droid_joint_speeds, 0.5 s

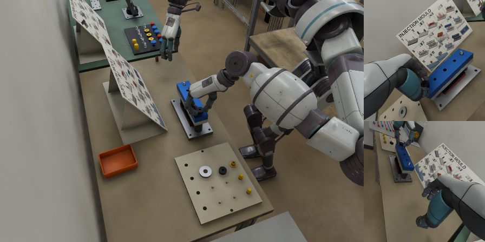R joints 106 60 -77 126 79 -59 11, 611 -123 141, 1 0 -100, 58 81 1, 67, tips 21 14 153, 33 102 155, 9 102 154. L joints 81 76 -49 140 57 -78 57, 562 273 148, 0 -1 -100, -100 9 0, 19, tips 21 -38 153, 34 -77 155, 9 -78 154. Torso joints 429. Base. Camera 756 941 885, -12 -64 -76, -98 18 0

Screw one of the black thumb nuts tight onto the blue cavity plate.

[0.00, 0.00, 0.00, 0.00, 0.00, 0.00, 0.00, 0.43, 0.000, 0.000, 0.000, 0.000, 0.000, 0.000, 0.000, 0.000, 0.000, -0.05, 0.13, 0.03, -0.16, 0.48, 0.49, -0.98, 0.97, 0.000, 0.008, 0.003, 0.000, -0.003, 0.001, 0.000, -0.001, 0.002, 0.000, 0.000, 0.000, 0.000]
